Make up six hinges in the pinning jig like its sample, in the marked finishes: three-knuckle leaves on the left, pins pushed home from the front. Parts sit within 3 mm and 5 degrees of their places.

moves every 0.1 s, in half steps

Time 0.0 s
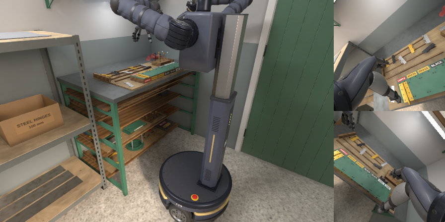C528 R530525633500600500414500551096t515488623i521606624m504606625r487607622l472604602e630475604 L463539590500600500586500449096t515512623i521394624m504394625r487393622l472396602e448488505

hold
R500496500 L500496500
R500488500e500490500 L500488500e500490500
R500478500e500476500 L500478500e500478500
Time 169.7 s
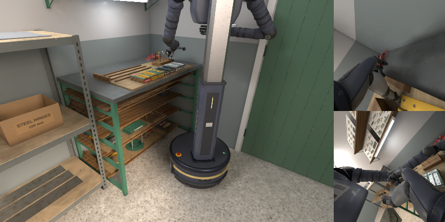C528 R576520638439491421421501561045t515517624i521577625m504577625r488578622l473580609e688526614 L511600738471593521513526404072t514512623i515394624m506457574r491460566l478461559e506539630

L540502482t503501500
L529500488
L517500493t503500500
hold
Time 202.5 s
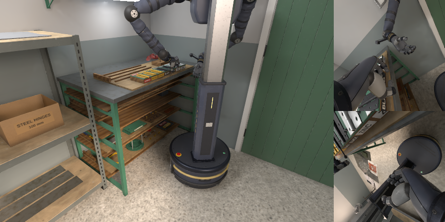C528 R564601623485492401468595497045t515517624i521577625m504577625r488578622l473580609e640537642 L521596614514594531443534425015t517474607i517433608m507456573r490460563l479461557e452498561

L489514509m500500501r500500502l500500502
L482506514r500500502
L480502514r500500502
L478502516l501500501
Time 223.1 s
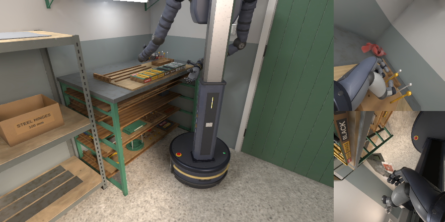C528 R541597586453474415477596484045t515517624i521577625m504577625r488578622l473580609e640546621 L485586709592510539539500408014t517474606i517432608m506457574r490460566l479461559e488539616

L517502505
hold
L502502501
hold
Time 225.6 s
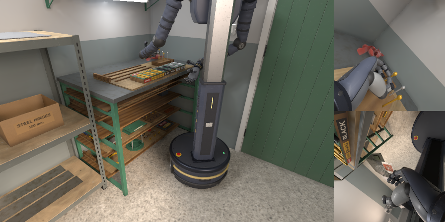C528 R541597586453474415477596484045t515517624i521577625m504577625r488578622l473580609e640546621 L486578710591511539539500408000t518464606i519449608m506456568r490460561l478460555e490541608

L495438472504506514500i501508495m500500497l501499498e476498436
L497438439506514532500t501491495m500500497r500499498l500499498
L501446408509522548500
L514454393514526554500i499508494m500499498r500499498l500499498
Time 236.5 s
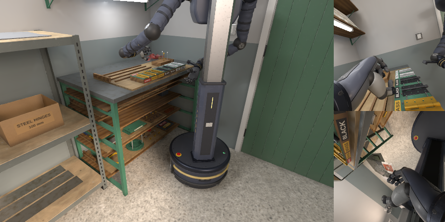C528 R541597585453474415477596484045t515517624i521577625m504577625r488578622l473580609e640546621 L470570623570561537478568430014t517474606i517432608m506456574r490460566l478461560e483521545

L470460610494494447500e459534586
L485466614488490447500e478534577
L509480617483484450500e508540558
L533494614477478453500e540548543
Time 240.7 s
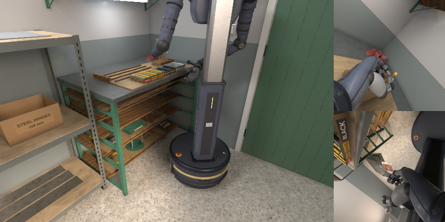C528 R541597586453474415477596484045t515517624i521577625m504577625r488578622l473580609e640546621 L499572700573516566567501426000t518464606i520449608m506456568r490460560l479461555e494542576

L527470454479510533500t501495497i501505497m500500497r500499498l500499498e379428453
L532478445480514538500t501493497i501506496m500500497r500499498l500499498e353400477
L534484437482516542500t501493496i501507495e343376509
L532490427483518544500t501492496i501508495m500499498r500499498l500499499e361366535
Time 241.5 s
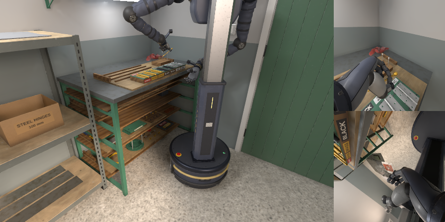C528 R541597586453474415477596484045t515517624i521577625m504577625r488578622l473580609e640546621 L512569665555575538539517409000t518463606i519449608m507455563r490458556l478459551e446498576

L521518394501532544500
L518522394503532540500
L516526394505534537500
L513528394508536533500
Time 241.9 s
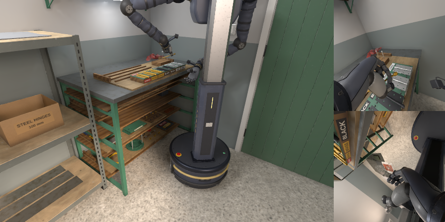C528 R541597586453474415477596484045t515517624i521577625m504577625r488578622l473580609e640546621 L515574641537588528508527404000t518464606i519449608m507455563r490457556l478458551e444489574

L510530392509536529500t500493496i501507495
L508532390510536525500t500494497i501506496
L504534392510538522500t500495497i500505496
L503536394510540516500i498504497
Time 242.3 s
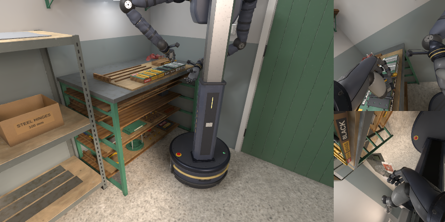C528 R541597585453474415477596484045t515517624i521577625m504577625r488578622l473580609e640546621 L517581616526593527476533409000t517462606i520451607m507455563r490457556l478458551e444487570

L500538394508540512500t501494498
L499538395505540510500t501494498i501504498
L492540406502538504500t501493497i501505497
L488542420498536499500t501493496i500506496
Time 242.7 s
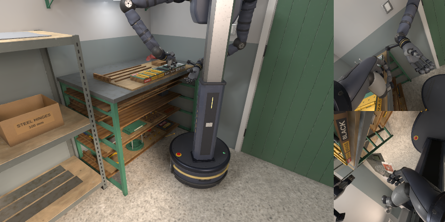C528 R541597585453474415477596484045t515517624i521577625m504577625r488578622l473580609e640546621 L516590593527593524448535422000t518461606i521451607m507455563r490457556l478458551e445488567

L484544454497524497500t501492496
L483544493
L489530506
L496510505500500500500
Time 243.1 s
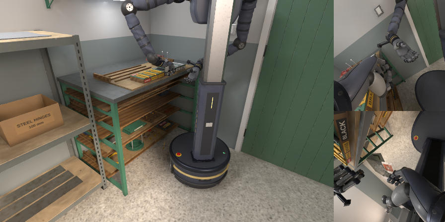C528 R541597586453474415477596484045t515517624i521577625m504577625r488578622l473580609e640546621 L513598588530593520440535428000t517460605i522451606m507455563r490457556l478458551e447492567

hold
hold
hold
hold
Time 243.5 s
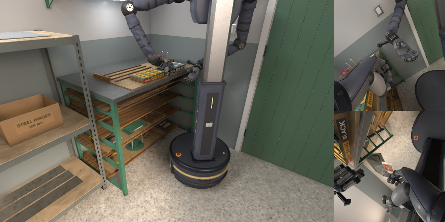C528 R541597586453474415477596484045t515517624i521577625m504577625r488578622l473580609e640546621 L513598588530593520440535428000t517460605i522451606m507455563r490457556l478458551e447492567

hold
hold
hold
hold
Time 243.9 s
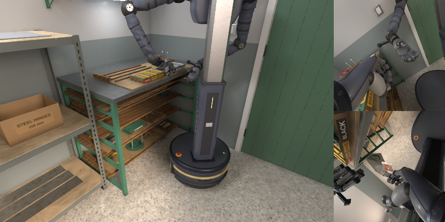C528 R541597586453474415477596484045t515517624i521577625m504577625r488578622l473580609e640546621 L513598588530593520440535428000t517460605i522451606m507455563r490457556l478458551e447492567

R504500501498500499500 L498500496
R529502504491502495500 L491504476497496500500t501496498i499503498m500500501r499500501l500500501
R556506506484504491500 L484508451492490501500t499507501i497491500m500501505r500501504l501502504
R587508507476506487500 L477510424488482505500t499518502i496477502m500500506r500503506l501502506
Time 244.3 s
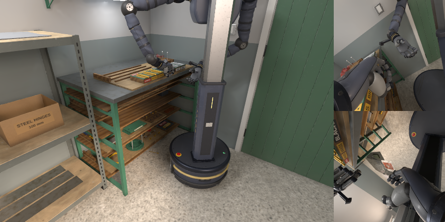C528 R547598586451471418480596478045t515517624i521577625m504577625r488578622l473580609e645545621 L511599582530594518443532425000t517461605i521450607m507455564r490458557l478459552e447492565

R608508507469508484500 L471510406486476507500t499521501i497476501m500502508r500501505l501502506
R622510500462508480500 L468512394485472508500t498515501i496480500m500501507l500501504e515504468
R626510496459506480500 L464512389482470511500t500508500r500500502l500501503e515512476
R627508486459506477500 L461516389482468511500t500503500i498496500r500500502l500500502e522516469
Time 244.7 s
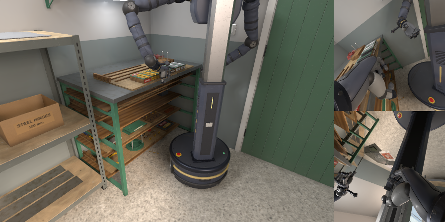C528 R573599587441459431492588454045t515517624i521577625m504577625r488578622l473580609e661542617 L503602559521597512458520411026t515481607i516424607m507457573r490459563l478461558e450493559

R624504473456506475500 L462522392481468510500r500500502e529522464
R619500458454504473500 L464532402478472507500r500500502e527526473
R614498443454502470500 L465542419478478504500e527528478
R606494428454502470500 L471544442479486500500
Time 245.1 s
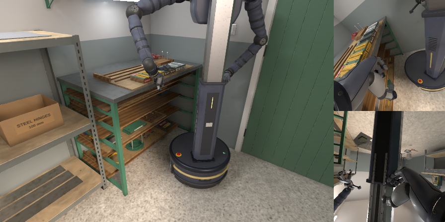C528 R599599579429452449507568427045t515517624i521577625m504577625r488578622l473580609e675537611 L495609537515599500478503403028t516483607i516423608m506457574r490459565l478461560e457499552

R594490414455500469500 L479538466481494497500r500500501
R580486403455498469500e533482462 L489522482489498498500
R567482394457498467500e529484461
R556478387460498467500e523484456
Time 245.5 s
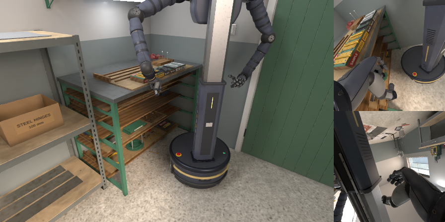C528 R617596559417457465520536409045t515517624i521577625m504577625r488578622l473580609e682533602 L492614532517598492480495402028t516483607i516423608m506457574r490459566l478461560e459501551

R546476384461498469500e517486451
R536474380461498469500e509488450
R529472379461498469500 L499502502
R523470379462498467500
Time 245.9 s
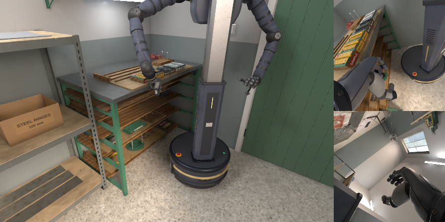C528 R625591533408469475526501403045t515517624i521577625m504577625r488578622l473580609e685530590 L492614532516598492480495402028t516483607i516423608m507457574r490459566l478461560e458501551

R519468381462498467500
R517468387463498470500
R514470396466496473500
R512474417473498476500
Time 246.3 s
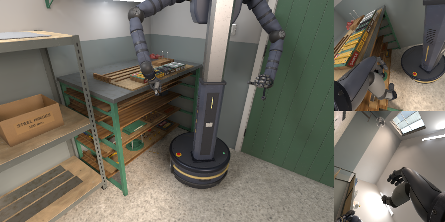C528 R629585508403486480523468408045t515517624i521577625m504577625r488578622l473580609e683528577 L492614532516598492480495402028t516483607i516423608m506457574r490459566l478461560e459501551

R507480440479498482500
R505490470
R501496493497500497500
hold
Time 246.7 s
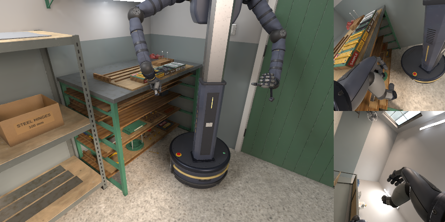C528 R630582500402492481521458412045t515517624i521577625m504577625r488578622l473580609e681527572 L492614532516598492480495402028t516483607i516423608m507457574r490459566l478461560e459501551

hold
B500500501
B500500509
B500500524
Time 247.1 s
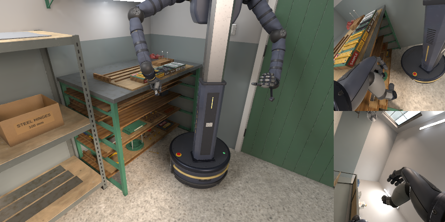C528 R631582500402492480521457412045t515517624i521577625m504577625r488578622l473580609e682527573 L493614531516598492481495402028t516483607i516423608m506457574r490459566l478461560e459501550

B500500541
R502500501 L501498498 B500500554
B500500563
L501500498 B500500566
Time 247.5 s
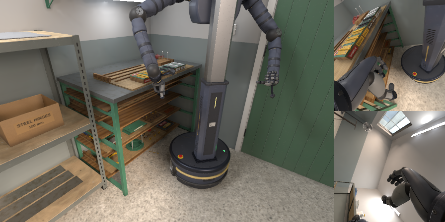C528 R643582510407492465535457416045t515517624i521577625m504577625r488578622l473580609e681527590 L501614519518598495497495400028t516483607i516423608m506457574r490459566l478461560e465501532

R500500500500498500500 B500500564
B500500558
B500500547
B499500532
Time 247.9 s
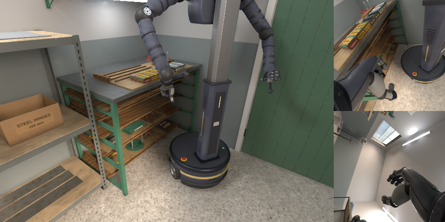C528 R654582522415492448549457424045t515517624i521577625m504577625r488578622l473580609e678527608 L513614506518598498514495401028t516483607i516423608m506457574r490459566l478461560e475501513

L499500502 B499500516
R500500497500502500500 L499500502
hold
hold
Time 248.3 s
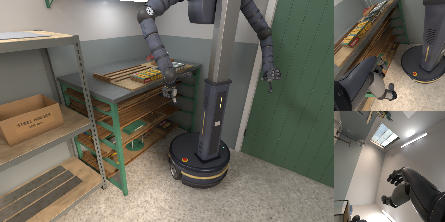C528 R656582524416492447551457425045t515517624i521577625m504577625r488578622l473580609e677527610 L515614504518598499517495402028t516483607i516423608m506457574r490459566l478461560e477501510

hold
hold
hold
R500502500 L500502500
R500506500e500508500 L500508500e500508500
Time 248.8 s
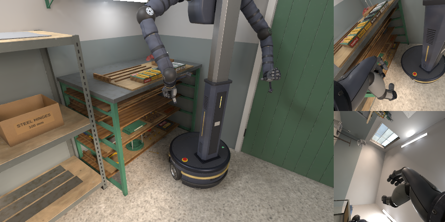C528 R656582524416492447551457425045t515517624i521577625m504577625r488578622l473580609e677527610 L515614504518598498517495402028t516483607i516423608m506457574r490459566l478461560e477501510

R500514500e502514501 L500514500e500514500
R500520500e502520501 L500520500e498520499
R500526500e500526500 L500524500e500526500
R500532500e500532500 L500532500e500532500
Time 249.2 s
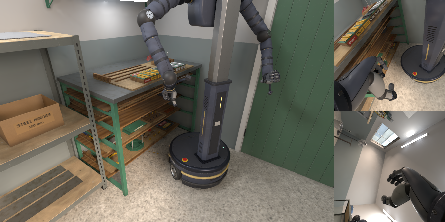C528 R656586524416492447551457425045t515517624i521577625m504577625r488578622l473580609e677531610 L515618504518598498517495402028t516483607i516423608m506457574r490459566l478461560e477506510

R500538500e500538500 L500538500e500538500
R500544500e498542499 L500544500e502542501
R500548500e494546495 L500548500e504546501
R500548500e494546495 L500548500e504546501
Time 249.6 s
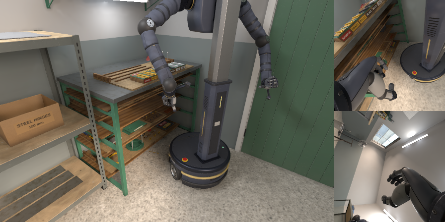C528 R656596524416492447551457425045t515517624i521577625m504577625r488578622l473580609e676541609 L515628504518598498517495402028t516483607i516423608m506457574r490459566l478461560e478515510

R500544500e497544497 L500544500e503544500
R500542500e498542499 L500542500e501542498
R500540500e500542500 L500540500e500540500
R500540500e500540500 L501538498e500540500
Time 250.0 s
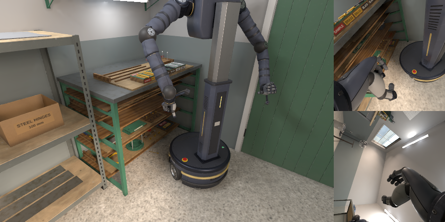C528 R656606524416492447551457425045t515517624i521577625m504577625r488578622l473580609e675551609 L515638504518598498517495402028t516483607i516423608m506457574r490459566l478461560e478525510

R500538500e502538501 L500536500e497538500
R500538500e502538501 L500538500e500538500
R500540500e498540499 L500542500e501540498
R500540500e500540500 L500540500e500540500
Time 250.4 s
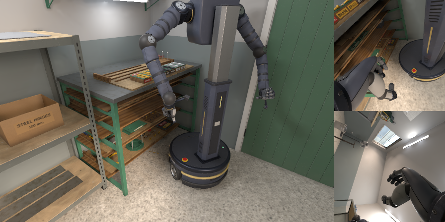C528 R656614524416492447551457425045t515517624i521577625m504577625r488578622l473580609e675559609 L515646504518598498517495402028t516483607i516423608m506457574r490459566l478461560e478534510

R500538500e503538503 L500538500e497538500
R500540500e502540501 L500540500e500540500
R500540500e500540500 L500540500e500540500
R500538500e502540501 L500538500e499540502
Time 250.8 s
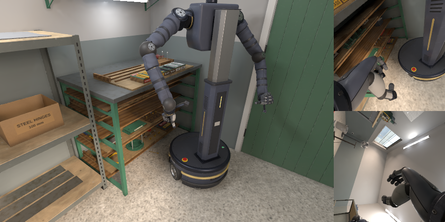C528 R656624524416492447551457425045t515517624i521577625m504577625r488578622l473580609e675568609 L515656504518598498517495402028t516483607i516423608m506457574r490459566l478461560e478543510

R500542500e498542499 L500542500e500542500
R500542500e498542499 L500542500e500542500
R500538500e502540501 L500540500e500540500
R500538500e502538501 L500538500e498538499
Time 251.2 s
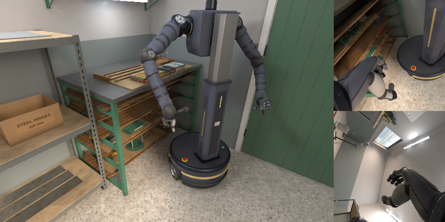C528 R656633524416492447551457425045t515517624i521577625m504577625r488578622l473580609e675577609 L515665504518598499517495402028t516483607i516423608m506457574r490459566l478461560e478552510

R500538500e502538501 L500538500e498538499
R500542500e498540499 L500540500e500540500
R502542501e498540499 L500540500e500540500
R500538500e500540500 L502540501e500540500
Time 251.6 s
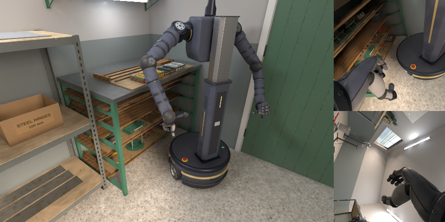C528 R656642524416492447551457425045t515517624i521577625m504577625r488578622l473580609e675586609 L515674504518598498517495402028t516483607i516423608m506457574r490459566l478461560e478561510

R500536500e502538501 L500538500e499538502
R500538500e502538501 L500536500e497538500
R500540500e500540500 L499538502e498538499
R500542500e498540499 L500542500e501540498
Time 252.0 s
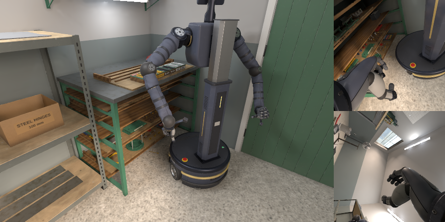C528 R656651524416492447551457425045t515517624i521577625m504577625r488578622l473580609e676595609 L515682504518598498517495402028t516483607i516423608m506457574r490459566l478461560e478569510

R500542500e498542499 L500542500e503542500
R500540500e500540500 L500540500e500542500
R499540502e502540501 L500540500e500540500
R500538500e503538503 L500538500e500540500
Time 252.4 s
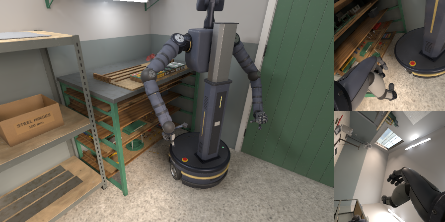C528 R656660524416492447551457425045t515517624i521577625m504577625r488578622l473580609e675604609 L515692504518598499517495402028t516483607i516423608m506457574r490459566l478461560e478579510

R500540500e502540501 L500540500e500540500
R500540500e500540500 L500540500e500540500
R500538500e500540500 L500538500e500540500
R500538500e500538500 L500538500e500538500
